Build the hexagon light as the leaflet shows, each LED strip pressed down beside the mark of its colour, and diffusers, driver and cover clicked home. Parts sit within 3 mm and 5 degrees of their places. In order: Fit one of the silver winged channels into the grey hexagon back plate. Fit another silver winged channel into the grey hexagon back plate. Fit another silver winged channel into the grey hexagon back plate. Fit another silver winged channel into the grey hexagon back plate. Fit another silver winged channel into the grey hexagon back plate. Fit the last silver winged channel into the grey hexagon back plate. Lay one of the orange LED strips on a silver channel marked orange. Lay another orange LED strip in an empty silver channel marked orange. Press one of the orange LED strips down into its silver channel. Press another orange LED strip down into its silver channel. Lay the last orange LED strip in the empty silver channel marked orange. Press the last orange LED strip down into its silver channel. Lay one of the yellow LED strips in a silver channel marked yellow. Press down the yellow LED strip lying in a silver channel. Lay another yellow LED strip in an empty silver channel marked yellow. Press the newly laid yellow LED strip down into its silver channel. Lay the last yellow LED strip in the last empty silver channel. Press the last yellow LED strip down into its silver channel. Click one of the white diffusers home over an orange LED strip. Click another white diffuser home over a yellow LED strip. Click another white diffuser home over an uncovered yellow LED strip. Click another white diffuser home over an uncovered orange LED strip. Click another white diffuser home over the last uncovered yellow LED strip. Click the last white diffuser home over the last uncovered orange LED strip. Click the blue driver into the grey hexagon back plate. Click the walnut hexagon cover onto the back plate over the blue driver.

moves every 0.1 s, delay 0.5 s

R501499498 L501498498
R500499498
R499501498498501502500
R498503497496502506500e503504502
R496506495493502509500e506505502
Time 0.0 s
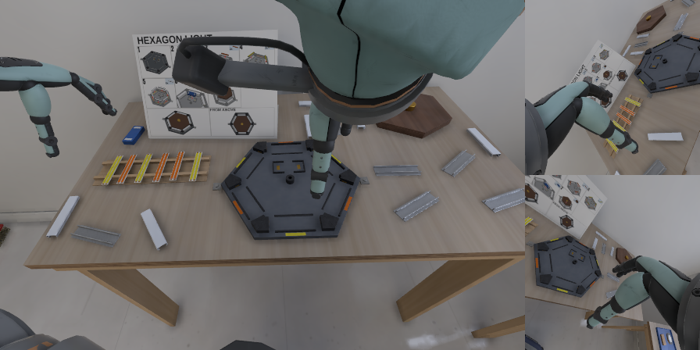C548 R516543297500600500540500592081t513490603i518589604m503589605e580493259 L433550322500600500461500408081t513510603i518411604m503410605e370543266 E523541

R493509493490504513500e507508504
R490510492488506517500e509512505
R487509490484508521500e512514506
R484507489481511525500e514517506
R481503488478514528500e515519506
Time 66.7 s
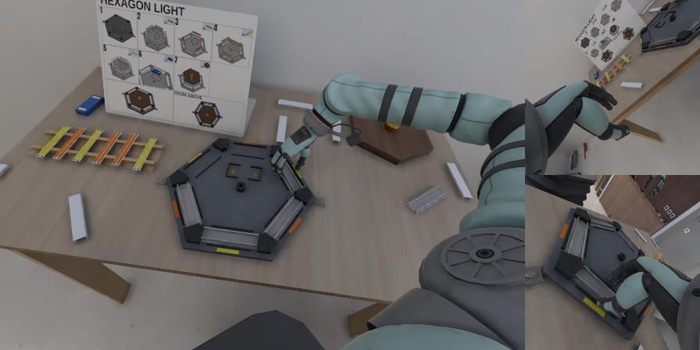C552 R525612345500600497407499464033t513516605i518562606m503562605e602552314 L398580264500600505495505400041t512488604i518434606m504434605e382583183 E472545

R531490495500514500500
R531492494500514500500
R530494494500515500500
R530495494500515500500t500499500i500501500m500501500e500472478
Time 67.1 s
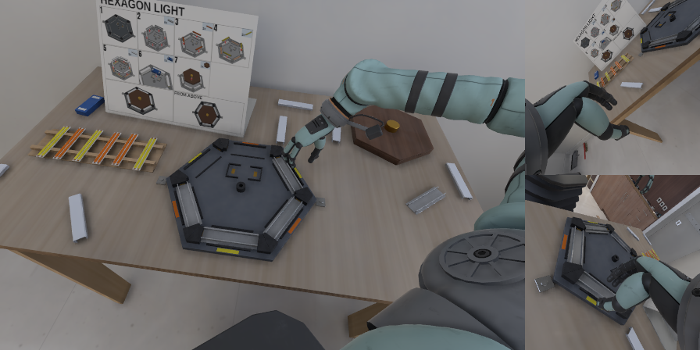C552 R533602343500600498403499476033t513516605i518562606m503562605e608541307 L398580264500600505495505400041t512488604i518434606m504434605e382583183 E472545

R530497494500514501500
R530498494500514501500
R531500494500514500500
R531500495500514500500t500499500m500501500
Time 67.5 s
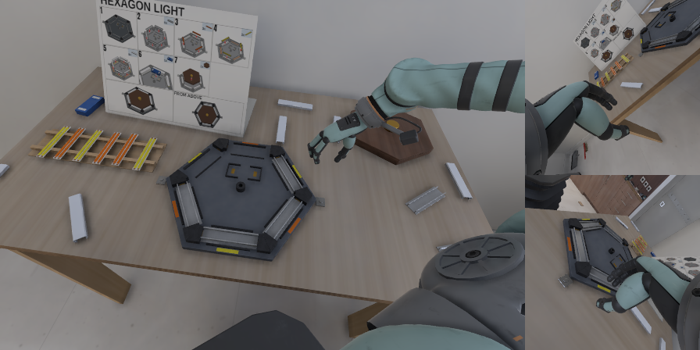C552 R546598341498600499400498498035t513516605i518563606m503563605e613523296 L398580264500600505495505400041t512488604i518434606m504434605e381583183 E472545

R531500495500514500500
R530499494500515500500t500499500i500501500
R530500493500515500500
R531501493501514500500t500499500
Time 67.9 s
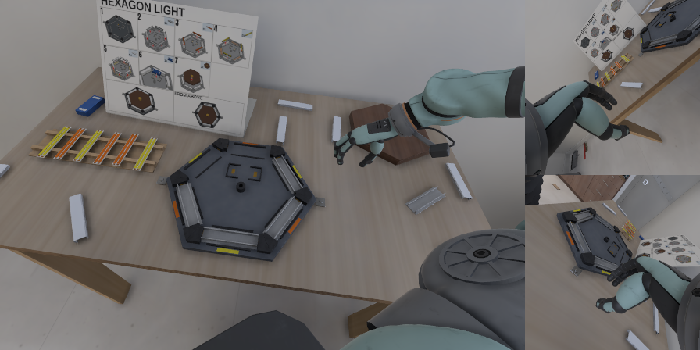C552 R559597339497600500402497521036t513515605i518564606m503564605e614514285 L398580264500600505495505400041t512488604i518434606m504434605e382583184 E472545

R531502494501514499500e505504477
R531502495500515499500t500499500i500501500m500501500e505507478
R531503495500515500500e505509478
R531505494501514500500t500499500e505510479
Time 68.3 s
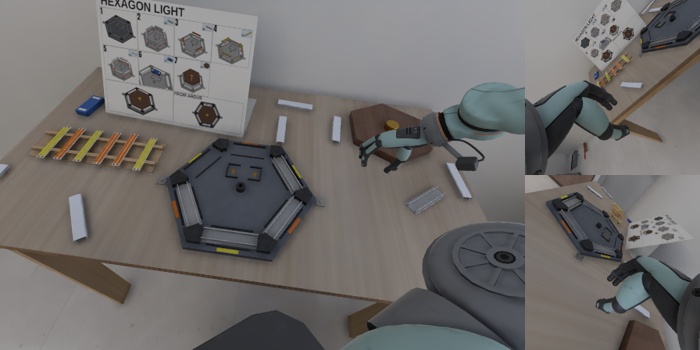C552 R573597337497600501410496543038t512514605i518564606m503565605e617513274 L397580264500600505495505400041t512488604i518434606m504434605e381583184 E472545

R531508494501514500500e505511481
R531510494500514500500i500501500m500501500
R529512494500514500500
R526514494501513500500
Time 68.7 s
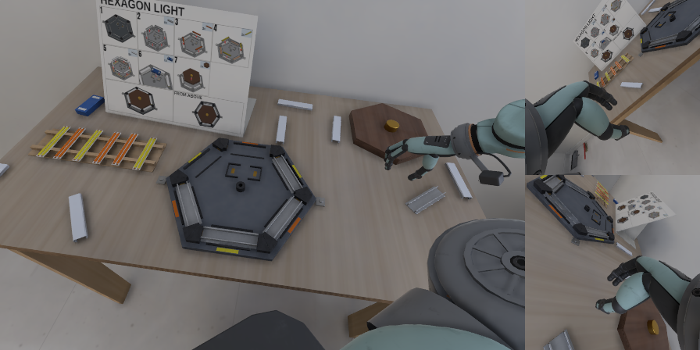C552 R587598335497600502422496562039t512514605i518565606m503565605e619514263 L397580264500600505495505400041t512488604i518434606m504434605e381583184 E472545

R519515496501510500500
R514515497500507500500
R509514498500504499500
R505512499500502499500
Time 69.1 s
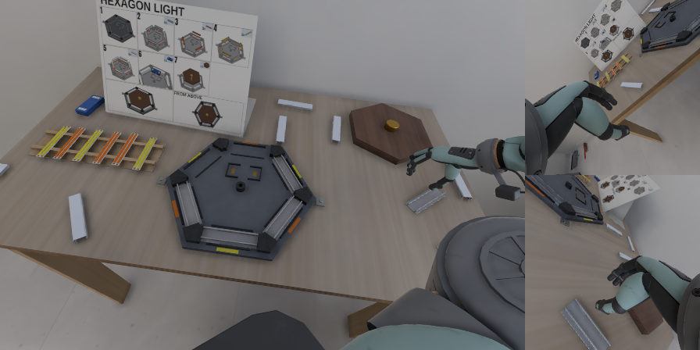C552 R600603332497600504437495578040t512513605i518566606m503566605e621519255 L397580264500600505495505400041t512488604i518434606m504434605e381583184 E472545

R502508499
R501504499500501500500
R500502499
R500500499
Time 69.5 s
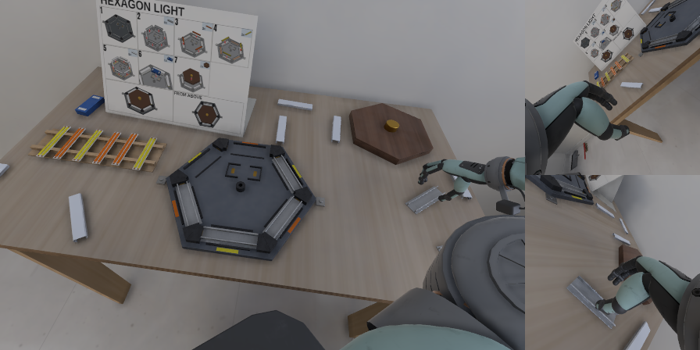C552 R609610331497600505450494587041t512513605i518566606m503567605e622523253 L397580264500600505495505400041t512488604i518434606m504434605e381583184 E472545

hold
hold
hold
R500501499
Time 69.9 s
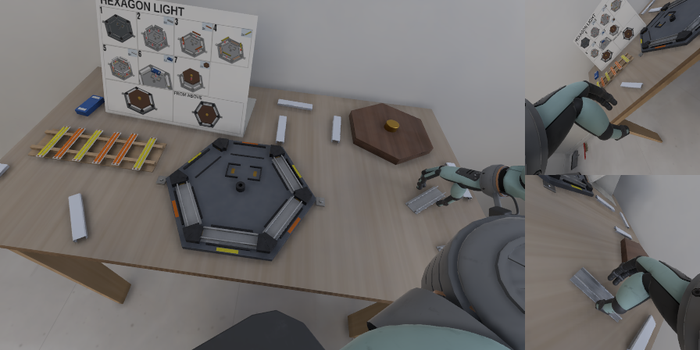C552 R611615330497600505452495588041t512513605i518566606m503567605e623526254 L397580264500600505495505400041t512488604i518434606m504434605e381583184 E472545

R501503499
R501502499
R501501499
R501501499
hold
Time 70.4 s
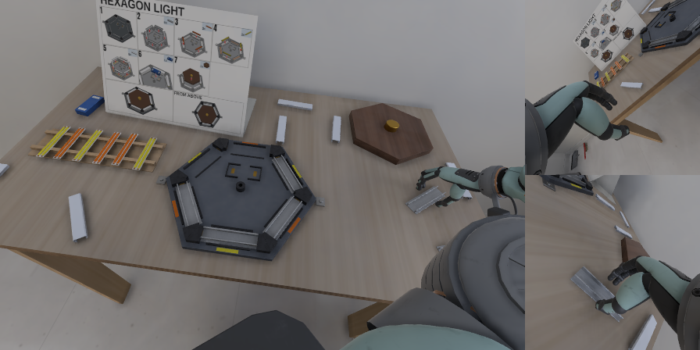C552 R611615331498600505453495588041t512513605i518566606m503567605e623526254 L397580264500600505495505400041t512488604i518434606m504434605e381583184 E472545

R500500499
hold
R500500499
hold
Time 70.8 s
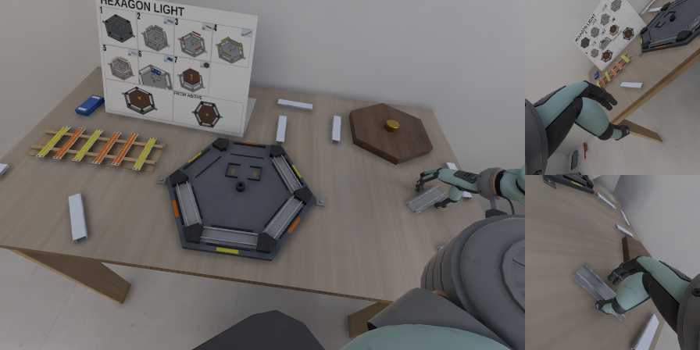C552 R611617331497600505453495588041t512513605i518566606m503567605e624527255 L397580264500600505495505400041t512488604i518434606m504434605e381583184 E472545

R501500499
R501500499
R500498499t500499500
hold
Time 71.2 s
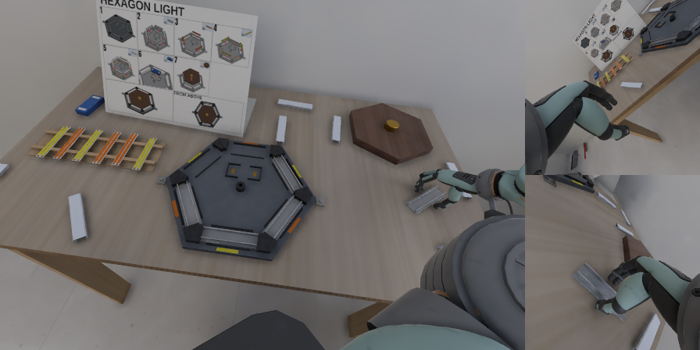C552 R611617331497600505453495588041t512513605i518566606m503567605e624528255 L397580264500600505495505400041t512488604i518434606m504434605e381583184 E472545

hold
hold
hold
hold
Rt500502500i500496500m500497500
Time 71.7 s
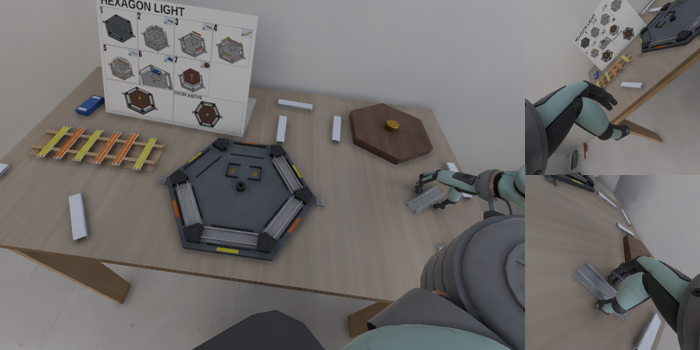C552 R611618331498600505453495588041t512513605i518566606m503567605e624528255 L397580264500600505495505400041t512488604i518434606m504434605e381583184 E472545

Rt500508500i500491500m500492500
R500499499t500512500i500487500m500488500
Rt500512500i500493500m500489500
Rt500505500i500494500m500494500
Rt500501499i500496499m500499499
Rt501505498i500493498m500499499
Rt501508498i500493498m500498499
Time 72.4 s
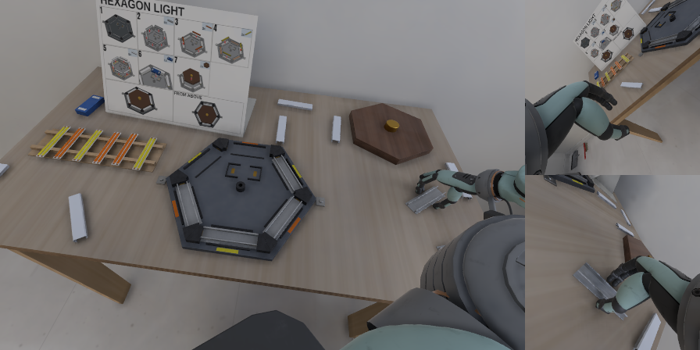C552 R611618330498600505453495588032t512516605i518560606m503562605e624528255 L397580264500600505495505400041t512488604i518434606m504434605e381583184 E472545

hold
hold
R500495499
R499490500
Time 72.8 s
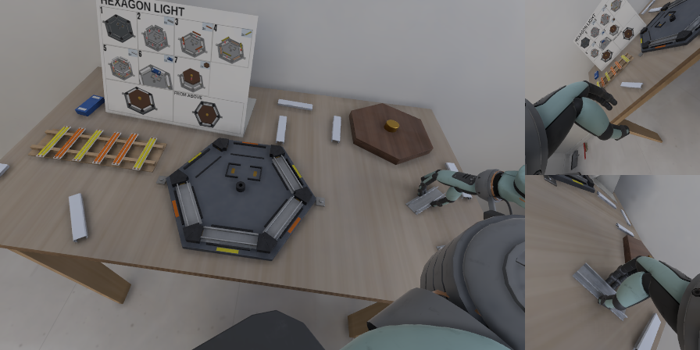C552 R611618331498600505453495588022t512521605i518555606m503555605e624528255 L397580264500600505495505400041t512488604i518434606m504434605e381583184 E472545

R496483501
R491476503500499500500
R483473508500498500500
R475474514500497500500e495485509
R469479517500496500500
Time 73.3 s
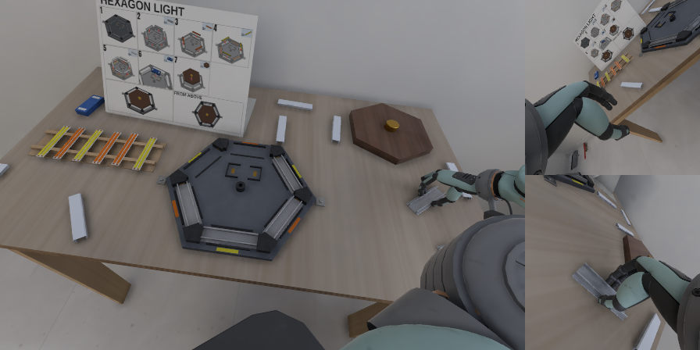C552 R611617331498600505453495588021t512521605i518554606m503555605e624527255 L397580264500600505495505400041t512488604i518434606m504434605e381583184 E472545

R466484518501496501500
R465488519501496501500
R464491520500496501500
R464493520500496500500
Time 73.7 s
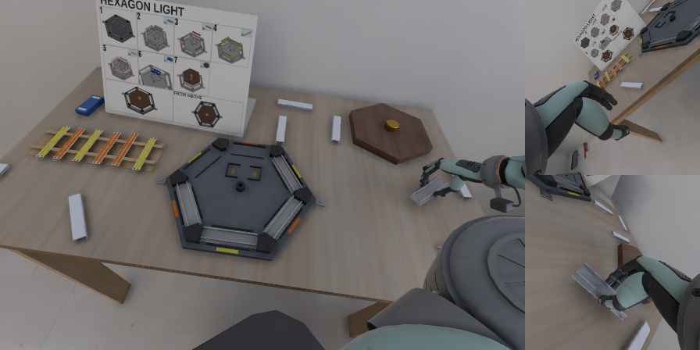C552 R607608333498600505451495587021t512521605i518554606m503555605e622521256 L397580264500600505495505400041t512488604i518434606m504434605e381583184 E472545

R463495520501496500500
R462496519501496501500
R462495517500496501500e492502529
R461496515500496500500
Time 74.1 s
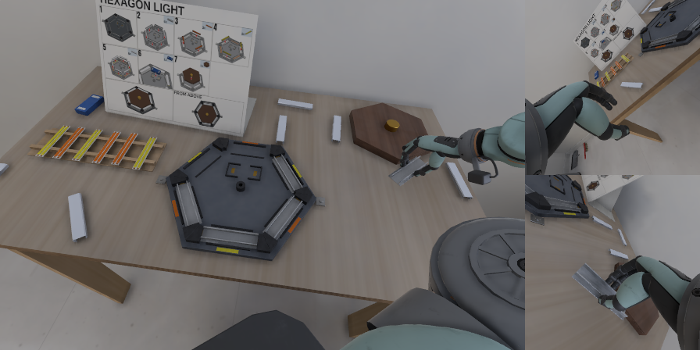C552 R593601341497600505446495584020t512521605i518554606m503555605e620515264 L398580264500600505495505400041t512488604i518434606m504434605e381582184 E472545

R460497513501496500500
R459497511500496501500
R458496509500497501500
R458496507500497501500
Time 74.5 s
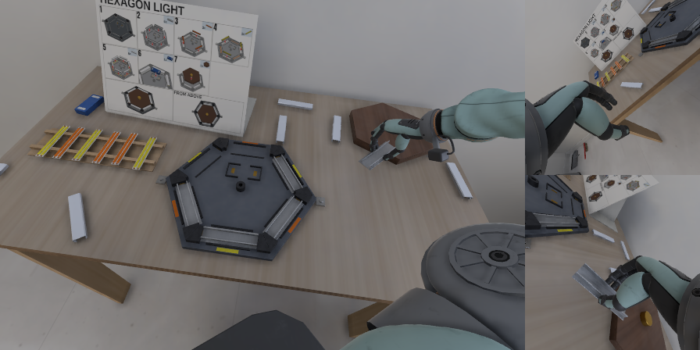C552 R576599351497600504441495581020t512522605i518554606m503555605e616512279 L398580264500600505495505400041t512488604i518434606m504434605e381582183 E472545

R459498505500497501500
R459499503500497501500
R459499501500496501500
R459499500500496501500
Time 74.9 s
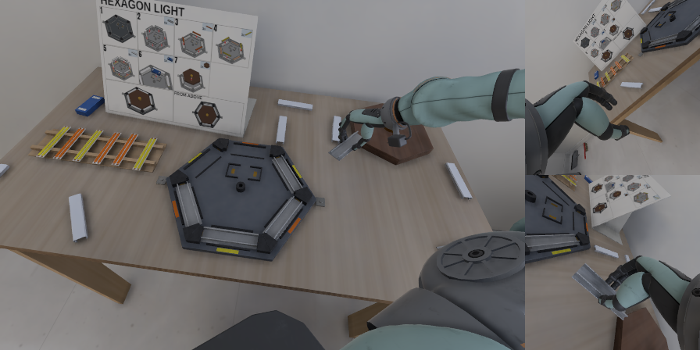C552 R558599357497600503436495577020t512522605i518554606m503555605e613517290 L398580264500600505495505400041t512488604i518434606m504434605e381583184 E472545

R458500498500497501500
R458500496499497501500
R459500494499497501500
R459499492500498501500
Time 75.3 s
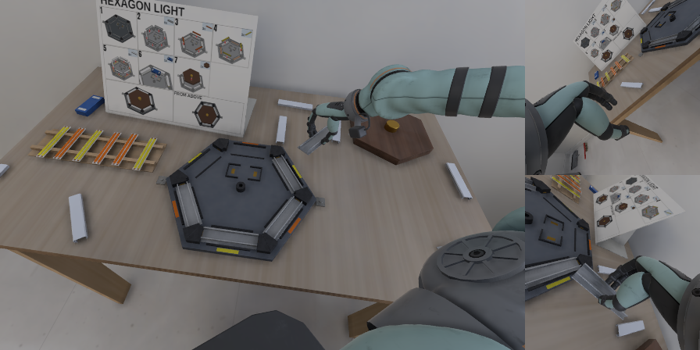C552 R539599360496600502432495574020t512522605i518554606m503555605e612530301 L398580264500600505495505400041t512488604i518434606m504434605e381583183 E472545

R458499491500498502500
R458500491499497502500
R459501491499497501500
R459502491499497501500
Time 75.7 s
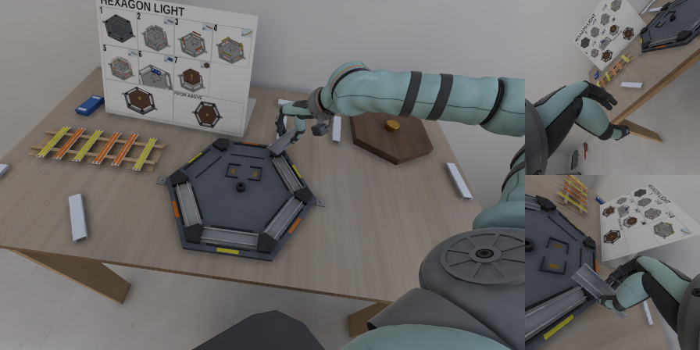C552 R521599360495600501429496570020t512522605i518554606m503555605e605544312 L398580264500600505495505400041t512488604i518434606m504434605e382583183 E472545

R459504491
R462505492500498501500
R466506493499498501500
R471507494499498501500
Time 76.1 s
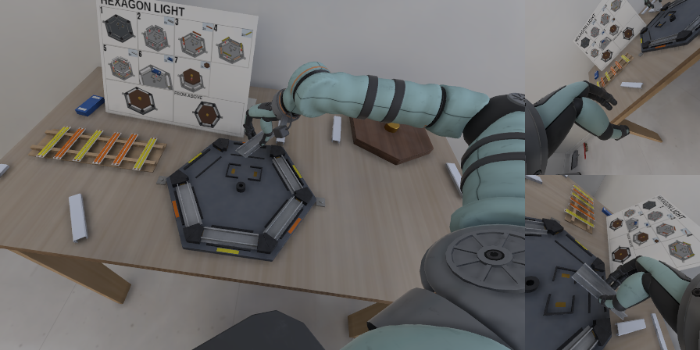C552 R502600357493600499426495567020t512522605i518554606m503555605e593554321 L398580264500600505495505400041t512488604i518434606m504434605e382583183 E472545

R477508495
R485509495500499501500
R491509497
R495506498
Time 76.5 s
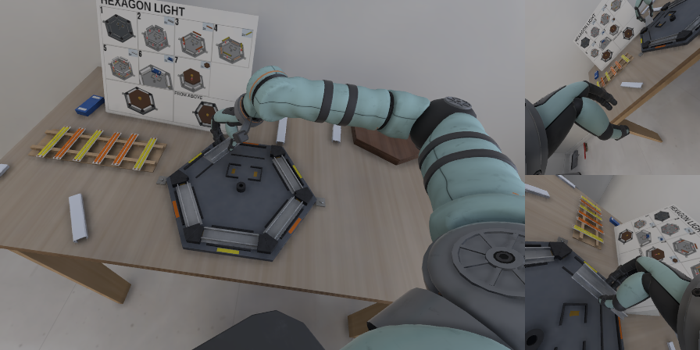C552 R483602354492600498424496565020t512522605i518554606m503555605e578561327 L398580264500600505495505400041t512488604i518434606m504434605e382583183 E472545

R499504499
R500502499
R501500499
hold
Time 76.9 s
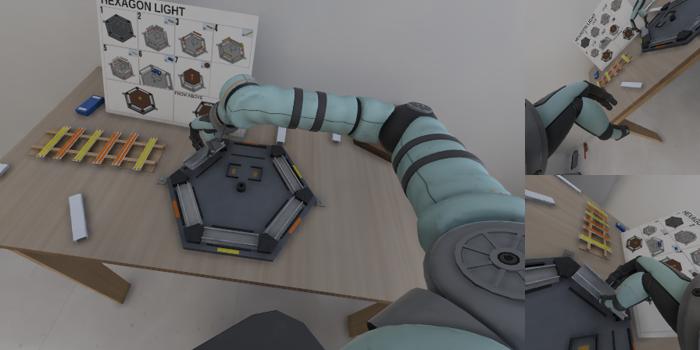C552 R473607352492600496422496563020t512522605i518554606m503555605e568566329 L398580264500600505495505400041t512488604i518434606m504434605e382583183 E472545

Rt502508498i499494498
hold
hold
R500499500
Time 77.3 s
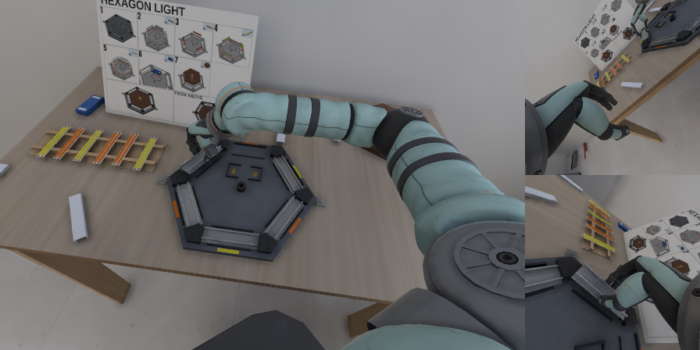C552 R471609351492600496422496563020t512522605i518554606m503555605e567568329 L398580264500600505495505400041t512488604i518434606m504434605e382583183 E472545

R500500500500501500500
hold
R501500500501502500500
R501501500
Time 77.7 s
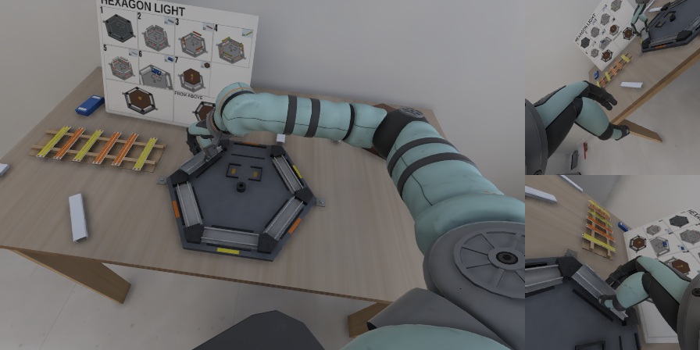C552 R471609351492600496422496563020t513522604i518554606m503555605e567568329 L398580264500600505495505400041t512488604i518434606m504434605e382583183 E472545

R501503499
hold
R502500500
R502500501
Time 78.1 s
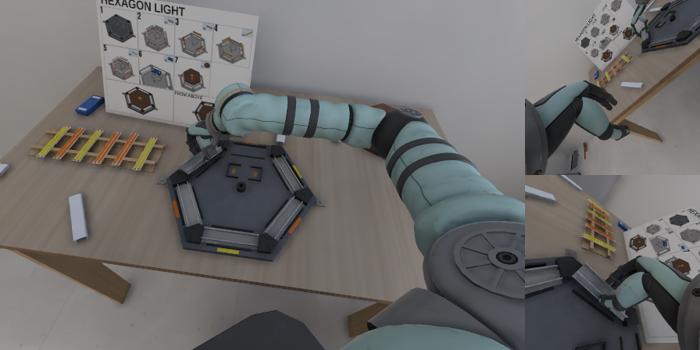C552 R471610351492600496423496563020t513522604i518554606m503555605e566568329 L398580264500600505495505400041t512488604i518434606m504434605e382583183 E472545

R502499501500500499500t500507498m500498499
R501499500501500499500
R501500499503500499500
R501501499503500498500
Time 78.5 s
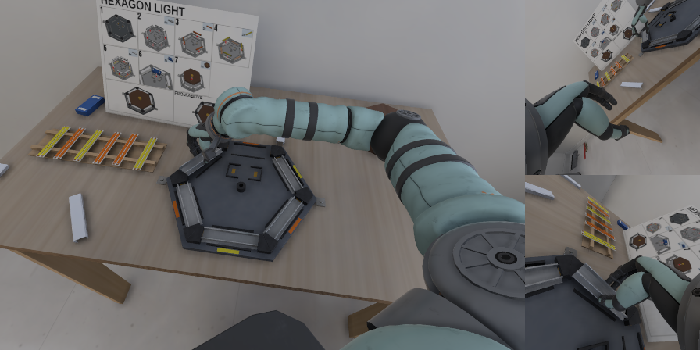C552 R471611351492600497424495565020t513522604i518554606m503555605e566569329 L398580264500600505495505400041t512488604i518434606m504434605e382583183 E472545

R501501499503500497500
R501501499503500498500
R500501499502500499500
R500501499501500499500
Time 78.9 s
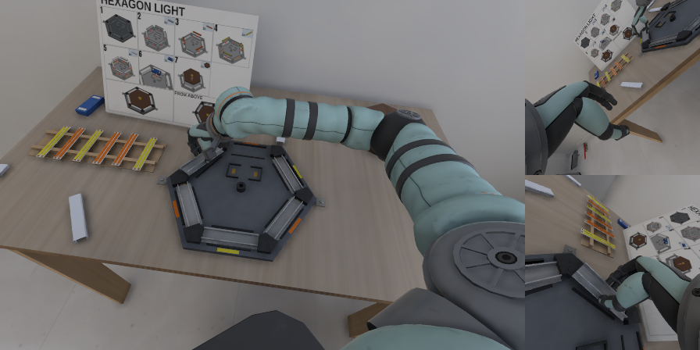C552 R471612352492600498424496564020t513521604i518554606m503555605e566569329 L398580264500600505495505400041t512488604i518434606m504434605e382583183 E472545

R501501499
R501500499501500500500
hold
R501499499
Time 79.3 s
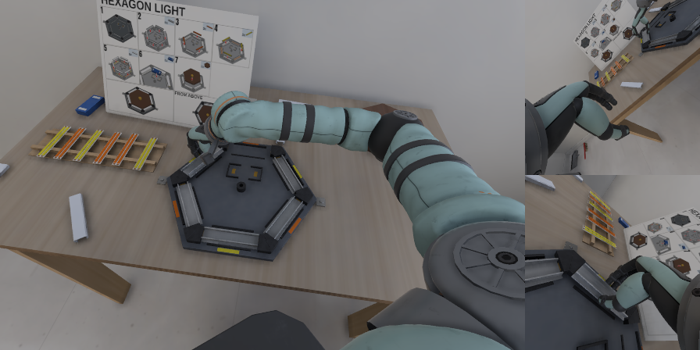C552 R471613352496600502424495564020t513521604i518554605m503555605e565570329 L398580264500600505495505400041t512488604i518434606m504434605e382583183 E472545

hold
hold
Rt500504500i500497500m500499500
Rt499500500i500499500m500499500
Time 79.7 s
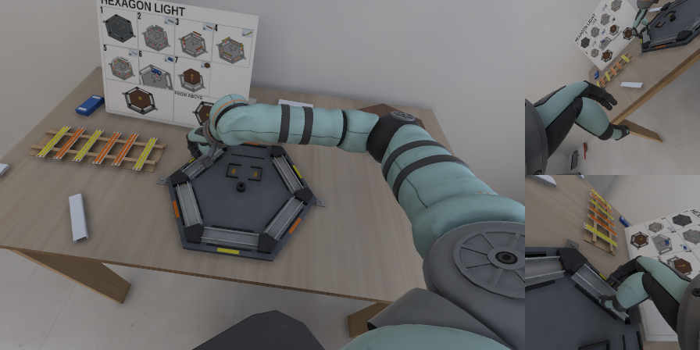C552 R471614352497600504423495564020t513521604i518554605m503555605e565570329 L398580264500600505495505400041t512488604i518434606m504434605e382583183 E472545

Rt500499500i500501500m500501500
Rt500499500i500502500m500502500
R501498500t501498500i500503500m500503500
Rt500497500i500503500m500503500
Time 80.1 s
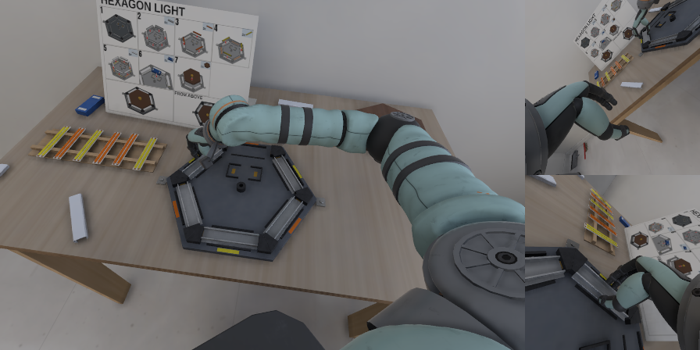C552 R471614352497600504423495564020t512521604i518554605m503555605e565570329 L398580264500600505495505400041t512488604i518434606m504434605e382583183 E472545

R501498499t500496500i500507500m500505500
Rt500498500
Rm500503500
Ri500501499
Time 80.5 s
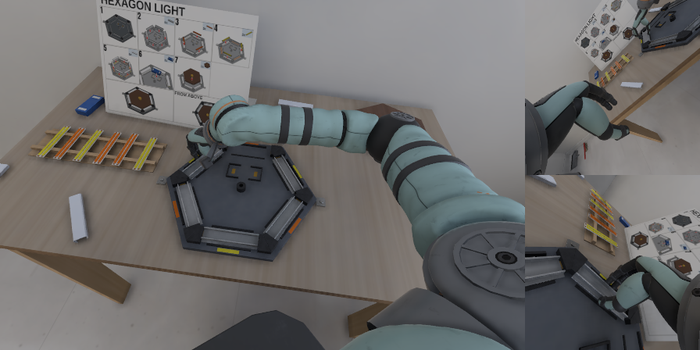C552 R471614352497600504423495564024t512520604i518555606m503556605e565570329 L398580264500600505495505400041t512488604i518434606m504434605e382583183 E472545

hold
hold
hold
R501495499i500501500m500501500
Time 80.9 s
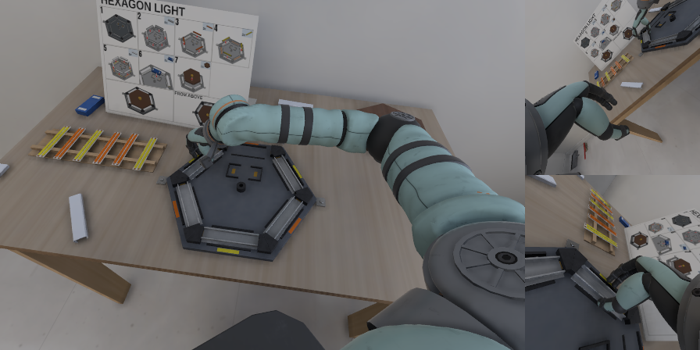C552 R471614352497600504423495564032t512516604i518562606m503561605e565570329 L398580264500600505495505400041t512488604i518434606m504434605e382583183 E472545

R501491499t501498500i500502500m500503500
R501484498
R500478497t500497500i500502500
R499474494i500502500m500502500
R499471492t500498500i500502500m500502500
R500474491t500498500
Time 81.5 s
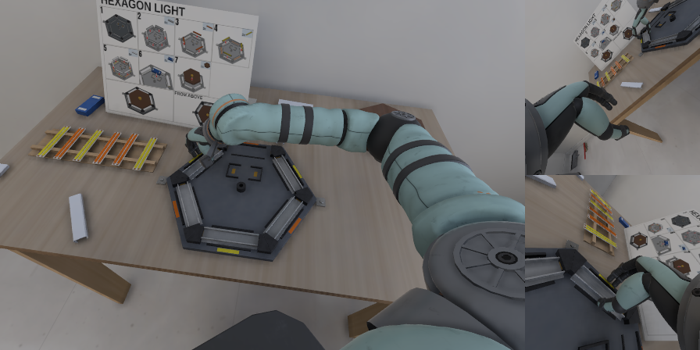C552 R471613352497600504423495564033t512516604i518562605m503562605e565570329 L398580264500600505495505400041t512488604i518434606m504434605e382583183 E472545

R500478490
R500482491
R500487492
R500490494
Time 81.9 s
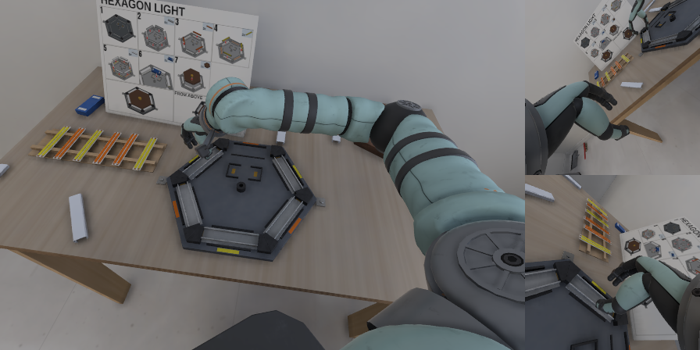C552 R470603350497600504423495564039t513514604i518565605m503565605e564565330 L398580264500600505495505400041t512488604i518434606m504434605e382583183 E472545

R501493495
R501496497
R501497498
hold
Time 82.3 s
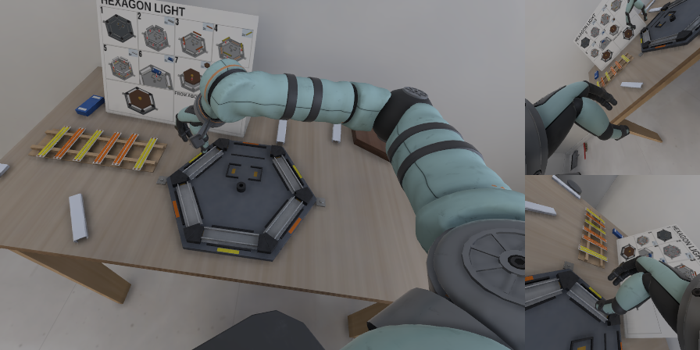C552 R470595346497600504424495564041t513512604i518566605m503566605e564560332 L398580264500600505495505400041t512488604i518434606m504434605e382583183 E472545

hold
hold
B500501497
B500504490
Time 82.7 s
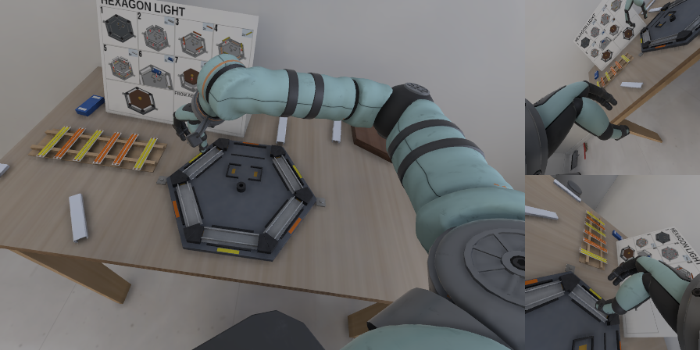C552 R470592344497600504424495564041t513512604i518566605m503566605e563558332 L398580264500600505495505400041t512488604i518434606m504434605e382583183 E472545

B499509480
B499514469
B499519458
B499523449
B500526442
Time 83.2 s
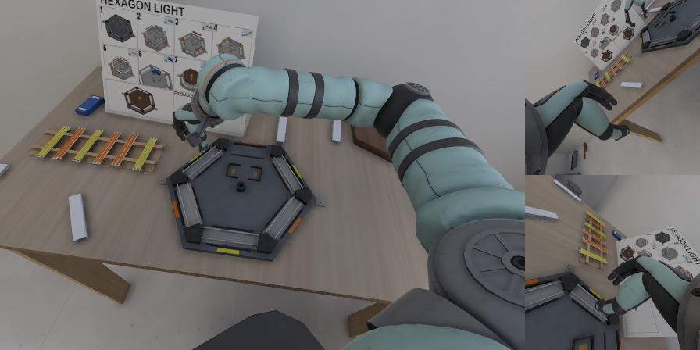C552 R470592344497600504423495564041t513512604i518566605m503566605e563558332 L398580264500600505495505400041t512488604i518434606m504434605e382583183 E472545

B500529435
B499531430
B499532426
B500533424
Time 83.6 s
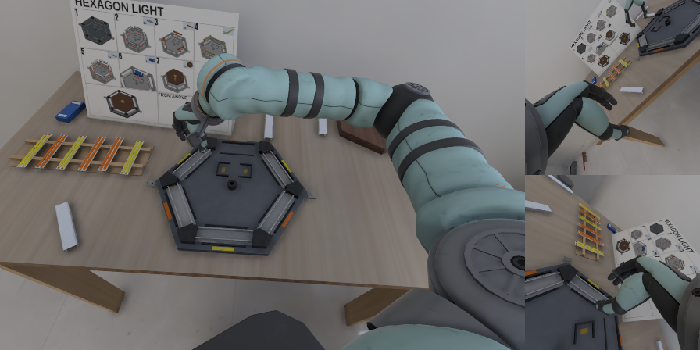C552 R470592344497600504423495564041t513512604i518566605m503566605e563558332 L398580264500600505495505400041t512488604i518434606m504434605e381583183 E472545

B500534424
B500534425
B500532428
B499530432
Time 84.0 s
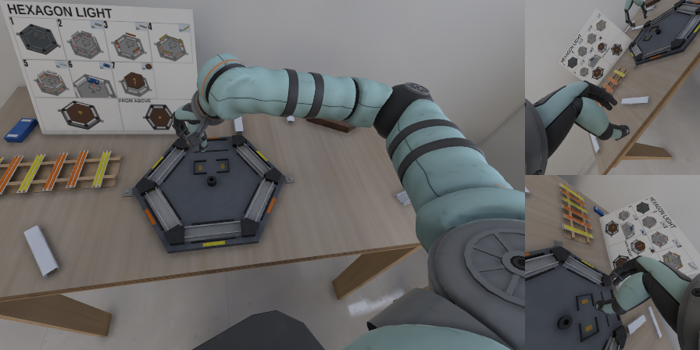C552 R470592344497600504423495564041t513512604i518566605m503566605e563558332 L398580264500600505495505400041t512488604i518434606m504434605e382583183 E472545

B499528438
B499525445
B499521453
B500516462
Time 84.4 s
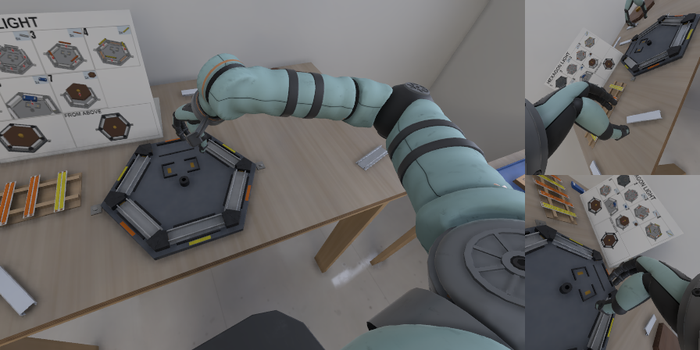C552 R470592344497600504423495564041t513512604i518566605m503566605e563558332 L398580264500600505495505400041t512488604i518434606m504434605e382583184 E472545

B500512473
B499507484
hold
hold
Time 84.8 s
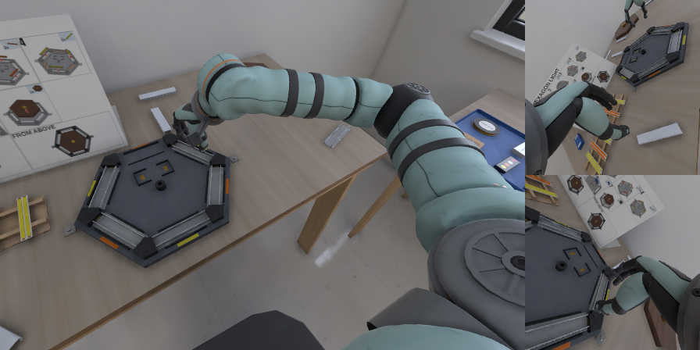C552 R470592344497600504423495564041t513512604i518566605m503566605e564558332 L398580264500600505495505400041t512488604i518434606m504434605e382583184 E472545

hold
hold
hold
hold
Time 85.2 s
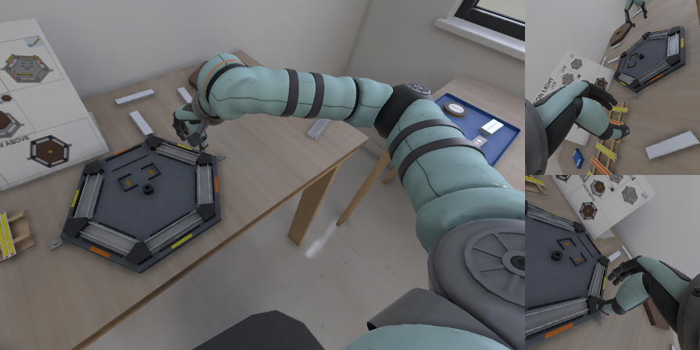C552 R470592344497600504423495564041t513512604i518566605m503566605e564558332 L398580264500600505495505400041t512488604i518434606m504434605e382583183 E472545

hold
hold
R505499501
R509499504
